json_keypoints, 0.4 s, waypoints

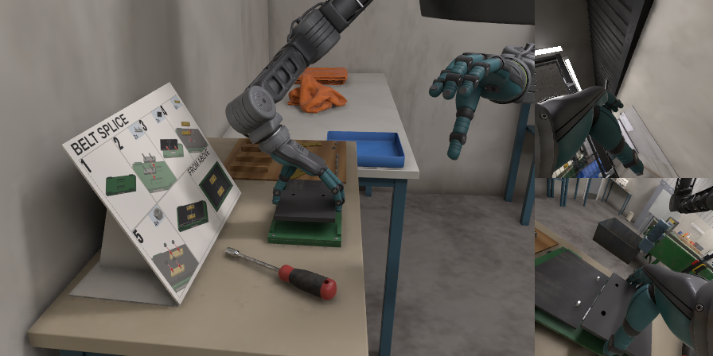R 503 -14 44, -1 0 -100, -75 66 1, 96, tips 15 -16 121, 21 112 121, 4 111 123, -13 111 120. L 538 324 299, 79 22 -57, -55 -15 -82, 96, tips 15 12 123, 21 -106 124, 4 -106 125, -13 -107 122. Base. Camera 1045 698 479, -49 -78 -39, -84 54 -2
{"right": {"points": [504.3, -13.5, 164.1, 546.3, -51.9, 43.6, 459.0, 24.5, 44.7], "thumb": [15.4, -15.8, 120.7], "index": [21.0, 112.0, 121.0], "middle": [4.2, 111.3, 123.5], "ring": [-12.8, 111.0, 119.6]}, "left": {"points": [443.5, 297.9, 367.7, 506.3, 315.8, 251.5, 570.4, 333.0, 346.6], "thumb": [15.0, 12.0, 123.1], "index": [21.1, -105.7, 124.2], "middle": [4.0, -106.2, 125.3], "ring": [-12.5, -106.9, 121.6]}, "base": [0.0, 0.0, 0.000]}

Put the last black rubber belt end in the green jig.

{"right": {"points": [504.9, -12.8, 158.3, 547.0, -51.0, 37.8, 459.7, 25.4, 38.9], "thumb": [13.9, -1.8, 123.6], "index": [21.0, 102.9, 124.1], "middle": [3.9, 103.6, 124.5], "ring": [-12.7, 105.0, 121.5]}, "left": {"points": [443.8, 298.0, 367.9, 506.6, 315.9, 251.7, 570.6, 333.1, 346.9], "thumb": [15.0, 11.9, 123.1], "index": [21.1, -105.6, 124.2]}, "base": [-0.1, -0.1, 0.000]}
